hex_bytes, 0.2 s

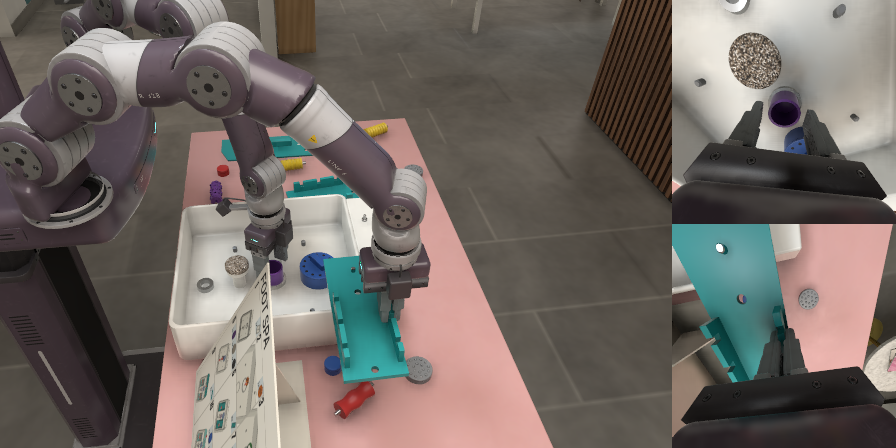R 85 665 556, 0 100 1, 99 0 14, 8. L -129 790 781, 0 100 0, 44 0 90, 57. Base. Camera 1637, 0 66 75, 100 0 0

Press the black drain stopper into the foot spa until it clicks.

800800800800800800FF18128486C88008008006A8800800800
